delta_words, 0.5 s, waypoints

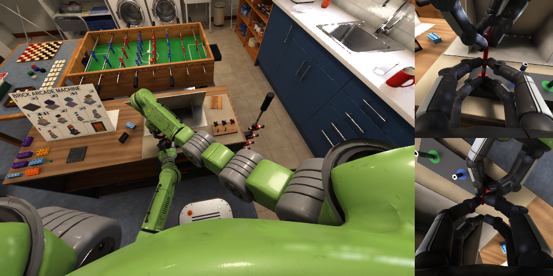R -254 659 401, 0 100 0, -71 0 -70, 1, tips 18 -9 147, 18 8 147, -18 6 145, -18 -6 145. L -240 716 378, -29 34 89, 95 0 31, 4, tips 18 11 147, 18 -9 146, -18 -7 146, -18 5 146. Base. Camera 1546, 0 87 49, 100 0 0

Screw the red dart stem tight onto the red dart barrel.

R right 20 away 3 cw 70 close 1t500509496i500487494m500491496r500509496 L right 0 tipaway 0 close 4t500495497i499506497m500506497r500494497 B500500500
